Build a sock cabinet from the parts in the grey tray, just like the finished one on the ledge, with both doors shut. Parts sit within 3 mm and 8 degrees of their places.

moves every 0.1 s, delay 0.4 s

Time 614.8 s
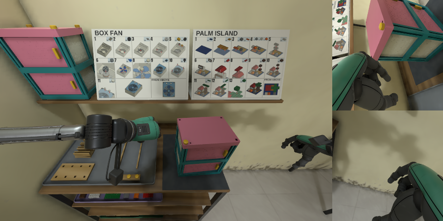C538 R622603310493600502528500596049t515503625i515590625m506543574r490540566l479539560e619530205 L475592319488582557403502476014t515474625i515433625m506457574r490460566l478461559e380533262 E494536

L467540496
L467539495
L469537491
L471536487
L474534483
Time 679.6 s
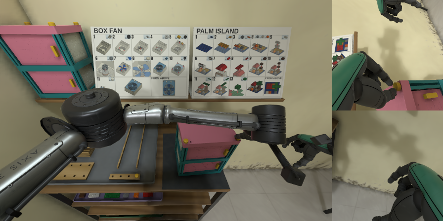C538 R622602310493600502528500596049t515503625i515590625m506543574r490540566l479539560e619530204 L564577315487586549405504468000t516464624i516443625m506457574r490460566l479461560e463535291 E494536

L468492503501499501500
L463495503501498501500
L457497504e461495503
L452499505500498501500
L448499505501498502500
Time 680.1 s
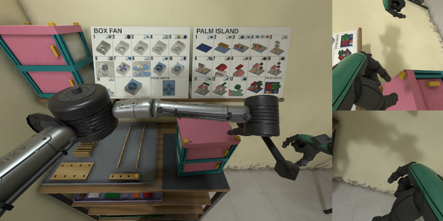C538 R622602310493600502528500596049t515503625i515590625m506543574r490540566l479539560e619530204 L555573316486586549405503468014t515474624i515433625m506456574r490460566l479461560e453533293 E494536

L446501505500498502500
L446500505500498502500
L446500505500497502500e451498488
L447500504501497502500e452497485
L447501504e452499480
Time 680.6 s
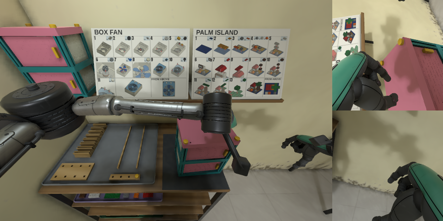C538 R622603310493600502527500596049t515503625i515590625m506543574r490540566l479539560e619530204 L529573318483584551407502465014t515474624i515433625m506456574r490460566l479461560e430533293 E494536

L448503504500497502500
L450505504500495501500
L455516502500492501500
L460526500499489501500
L465535498499486500500
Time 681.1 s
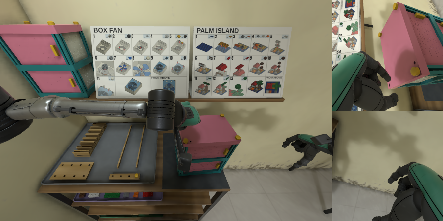C538 R623602310493600502528500596049t515503625i515590625m506543574r490540566l479539560e619530204 L502572321479583551408501461014t515474624i515433625m506456574r490460566l479461560e404532284 E494536

L467539497499484499500e486517486
L467541497499483499500e488517487
L467541497499483500500e490519487
L467541496499483500500e491520486
L468541496500483500500e492519486
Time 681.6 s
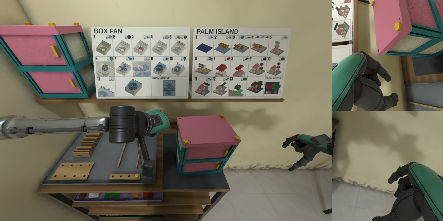C538 R622602310493600502528500596049t515503625i515590625m506543574r490540566l479539560e619530204 L483584320471584546416501446014t515474624i515433625m506456574r490460566l479461560e391540274 E494536

L472542495500483499500e496519489
L478540494499483499500
L487539491499482499500
L495537488499481500500
L501536487499481500500
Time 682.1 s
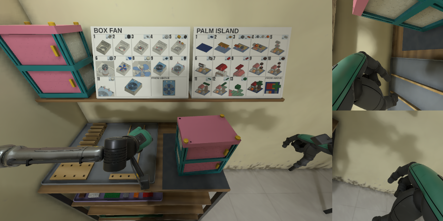C538 R622602310493600502528500596049t515503625i515590625m506543574r490540566l479539560e619530204 L465606318459585534436501423014t515474624i515433625m506456574r490460566l479461560e386549267 E494536

L504535487499482499500e522526509
L504533488500485499500
L502530490500488500500
L501526494500493500500
L500522497
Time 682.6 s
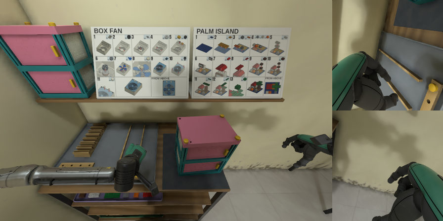C538 R622602310493600502528500596049t515503625i515590625m506543574r490540566l479539560e619530204 L461625313452586518465500406014t515474624i515433625m506456574r490460566l479461560e394562269 E494536

L500516499
L500510500
L500504501500500500500
hold
hold
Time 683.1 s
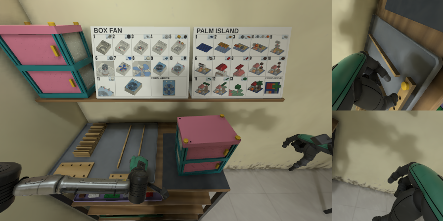C538 R623602310493600502528500596049t515503625i515590625m506543574r490540566l479539560e619530204 L461640309451586510479500402014t515474624i515433625m506456574r490460566l479461560e399570269 E494536

hold
L500501500
L501503499
L501505499
L501505499
L500505499
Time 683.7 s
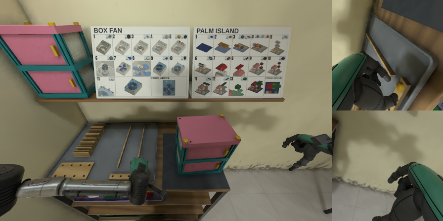C538 R622602310493600502528500596049t515503625i515590625m506543574r490540566l479539560e619530204 L461641309451586510479500402014t515474624i515433625m506456574r490460566l479461560e399570269 E494536

L500505499
L500505500e502499502
L500505500
L500504500
hold
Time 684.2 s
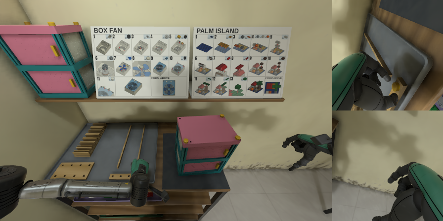C538 R622602310493600502528500596049t515503625i515590625m506543574r490540566l479539560e619530204 L462644308451586510479500402014t515474624i515433625m506456574r490460566l479461560e400572268 E494536

L500501500
hold
hold
Lt500499500i500501500
L500500501500499499500t500495500i500505500
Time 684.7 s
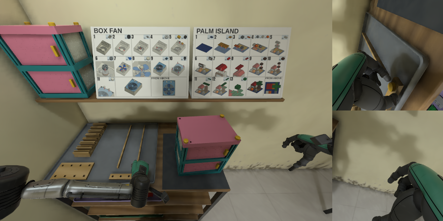C538 R622602310493600502528500596049t515503625i515590625m506543574r490540566l479539560e619530204 L462646308451586510479500402014t515474624i515433625m506456574r490460566l479461560e401572269 E494536

hold
Lt500496500i500505500
Lt500496500i500505500
Li501505500
Lt500498500i500500499
Lt501496499i501505498r500500499l500500499
Lt501493498i501509497m500500497r500500497l500500497
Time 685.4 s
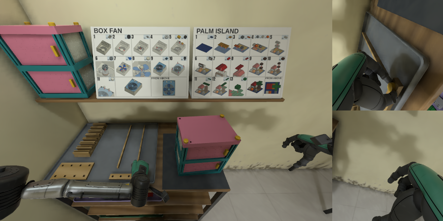C538 R622602310493600502528500596049t515503625i515590625m506543574r490540566l479539560e619530204 L462646309451587510480500402007t515469624i515438626m506457574r490460566l479461560e401572269 E494536

Li501508498
Lt500495499i500505499m500500497r500500497l501500497
Lt500496499i500504499m500500497r500500497l500500498
Lm500500497l500499498
L500499500r500499498
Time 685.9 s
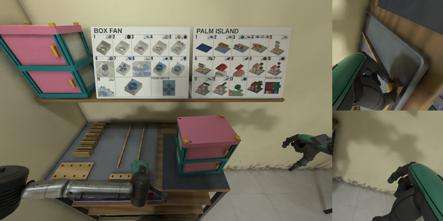C538 R622602310493600502528500596049t515503625i515590625m506543574r490540566l479539560e619530204 L462646309451587510480500402005t515469624i516440625m506456572r490460563l479461557e401572269 E494536

L500498500
L500497500
L500496500
L500496500
L500497500
L500498499
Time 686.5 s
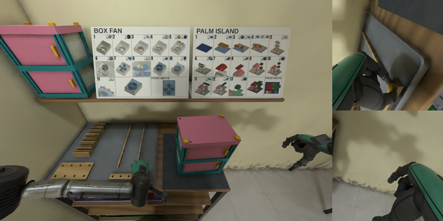C538 R622602310493600502528500596049t515503625i515590625m506543574r490540566l479539560e619530204 L462645309451587510480500402006t515469624i515440625m506456569r490459560l479460555e400572269 E494536

hold
hold
hold
L500499500
L500497500
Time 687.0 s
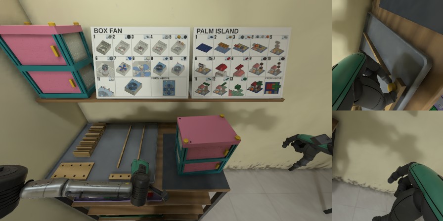C538 R622602310493600502528500596049t515503625i515590625m506543574r490540566l479539560e619530204 L462644309452587510480500402006t515469624i515440625m506456569r490459560l479460555e400571269 E494536

L500495500
L500494500
L500491501501501500500
L500488502501502500500
L500483503500505500500
L500478505500508501500
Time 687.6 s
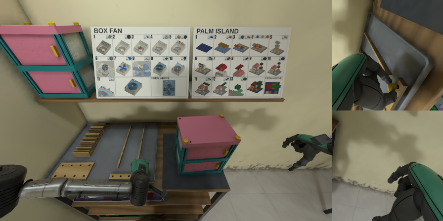C538 R622602310493600502528500596049t515503625i515590625m506543574r490540566l479539560e619530204 L462642308452587510480500402006t515469624i515440625m506456569r490459560l479460555e400571269 E494536

L501473508500512500500e487479502
L500469510500515500500
L500467510500516500500
L501467510499517500500
L504466510500517500500
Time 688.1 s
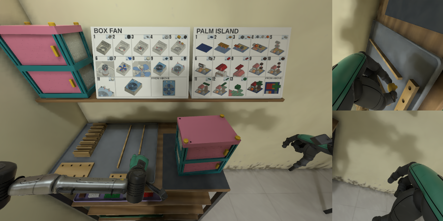C538 R622602310493600502528500596049t515503625i515590625m506543574r490540566l479539560e619530204 L462631312453587518466501406006t515469624i515440625m506456569r490459560l479460555e396565269 E494536

L507466509500516500500t501495498i500503499
L512466507500516500500e493478501
L516466506500515500500e496478504
L519466505500515500500
L521465504500515500500
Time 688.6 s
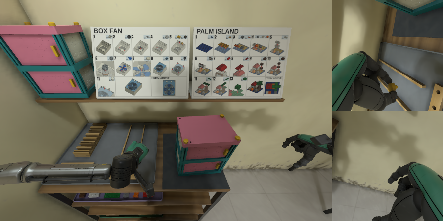C538 R623602310493600502528500596049t515503625i515590625m506543574r490540566l479539560e619530204 L464616316459586529442500418006t515469624i515440625m506456569r490459560l479460555e387553267 E494536

L522465504500515500500
L522465504499515500500
L523465504499515500500
L523466505500515500500e506479508
L523466505500515500500e507479508
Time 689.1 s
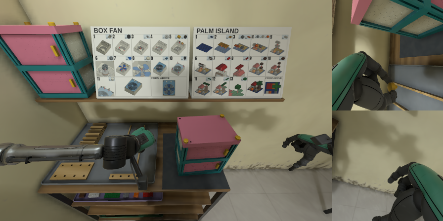C538 R623602310493600502528500596049t515503625i515590625m506543574r490540566l479539560e619530204 L475596319469586540421500439005t515468624i515439625m506456569r490459560l479460555e387543270 E494536

L523466506500514499500i501505499m500500499e508480508
L523472508500512499500t501495499i501506498
L523478511500510500500t501494499m500500498r500499499l500500499
L524486516500506500500i501507498m500500498r500499498
L526492520500503499500t501493499m500500498l500499498
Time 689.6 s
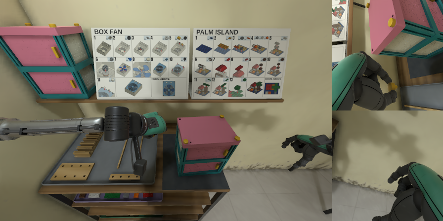C538 R622603310493600502527500596049t515503625i515590625m506543574r490540566l479539560e619530204 L486581322479586546409499460005t515468624i515439625m506456569r490459560l479460555e391534274 E494536

L527496522t501493498m500500498r500499498
L526499523
L525500523
L524502523
L521503520e523499511
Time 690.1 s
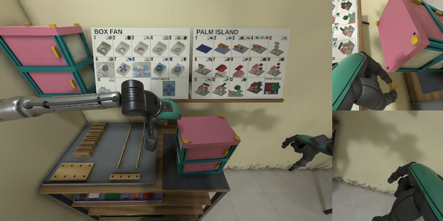C538 R622603310493600502528500596049t515503625i515590625m506543574r490540566l479539560e619530204 L501574332484587548405500469005t516468624i516440625m506456565r490458558l478459553e401531282 E494536

L517505516
L512507511
L508508507t500494499i500505499
L504506503t500496499i500504499m500500501r500501501
L502504501m500500502l500501501
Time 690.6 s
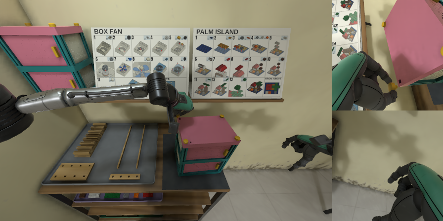C538 R622603310493600502528500596049t515503625i515590625m506543574r490540566l479539560e619530204 L511575341484587547405500469005t516468624i516440625m506456565r490457558l478459552e414531289 E494536

Lr500501502l500501502
L500501500m500500502
hold
hold
hold
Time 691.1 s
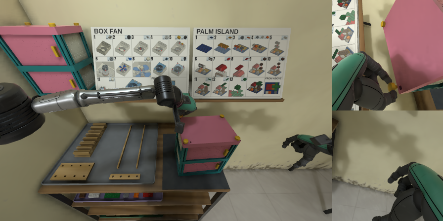C538 R622603310493600502528500596049t515503625i515590625m506543574r490540566l479539560e619530204 L514578343485586548405500469005t515468624i515439626m506456567r490458559l478460553e417532290 E494536

L499500500
L498501500501500500500
L498502499
L498502499
L499503499
hold
L500502500
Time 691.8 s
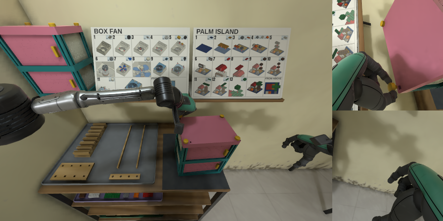C538 R622603310493600502528500596049t515503625i515590625m506543574r490540566l479539560e619530204 L513578343485586549405500469005t515468624i515439626m506456568r490459560l478460554e416533290 E494536

hold
L500500500
hold
hold
hold
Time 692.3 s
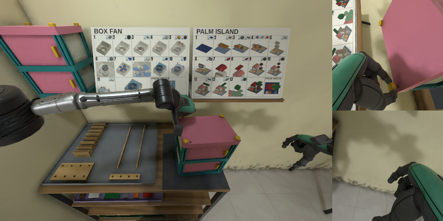C538 R622603310493600502528500596049t515503625i515590625m506543574r490540566l479539560e619530204 L513579343485586549405500469005t515468624i515439626m506456568r490459560l478460554e416533290 E494536

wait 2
L500501500
L500502500
L500502500
L500502500
L500503500
L500503499
L500503499
L500503500
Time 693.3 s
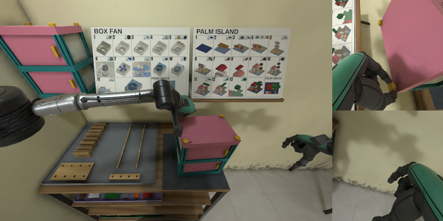C538 R622603310493600502528500596049t515503625i515590625m506543574r490540566l479539560e619530204 L513580343485586549405500469005t515468624i515439626m506456568r490459560l478460554e416534290 E494536

hold
L500500500
hold
hold
hold
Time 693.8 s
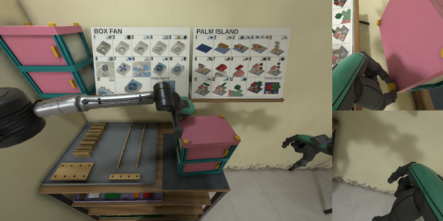C538 R622603310493600502528500596049t515503625i515590625m506543574r490540566l479539560e619530204 L513581343485586549405501469005t515468624i515439625m506456568r490459560l478460554e416534290 E494536

hold
hold
Lt500497499i500503499
L499500500t500499500i500501500
Lt500501500i500499500
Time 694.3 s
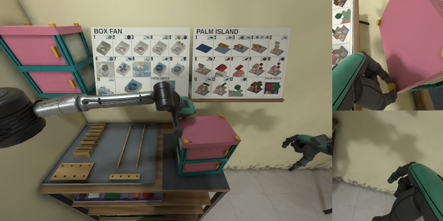C538 R622603310493600502528500596049t515503625i515590625m506543574r490540566l479539560e619530204 L513581343485586549405500469006t515469624i515439625m506456568r490459560l478460554e416534290 E494536

Lt500501500i500498500
L500500500t500502500i500498500
Lt500502500
Lt500501500i499498500
hold
Li499498500
Li500499500
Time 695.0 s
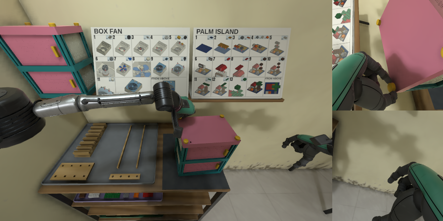C538 R622603310493600502528500596049t515503625i515590625m506543574r490540566l479539560e619530204 L513581343485586549405500469009t515471624i515437625m506456568r490459560l478460554e416534290 E494536

Li500499500
Li500499500
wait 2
L500497500
L500495500
L500492500i500499500m500500502r500500502l500500501
L500492499t500498500i500503500m500500506r500501506l501501505
L500494499t500496500i500505500
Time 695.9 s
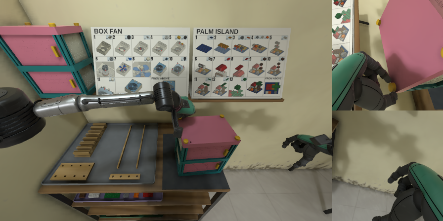C538 R622603310493600502528500596049t515503625i515590625m506543574r490540566l479539560e619530204 L513581343485586549405500469010t515471624i515435625m506456568r490459560l478460554e416534290 E494536

L500497500t500496500m500500504
Lt500496500i501505500
Lt500497500i501504500
Lt500497500i500503500
Li500503499
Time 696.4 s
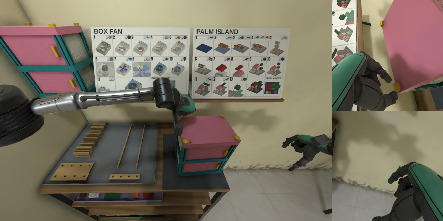C538 R622603310493600502528500596049t515503625i515590625m506543574r490540566l479539560e619530204 L513578343485586549405500469005t515468624i515439626m506456574r490460566l479461559e416533290 E494536

Lt500494498i501507497m500500497r500500498l500500498
Lt500501500i500501500m499500500r499500500l500500501
Lt500497499i500502499m500500499r500500499l500500499
Lt500496499i500503499m500500497r500500497l500500498
L499501499i501504499r500500497
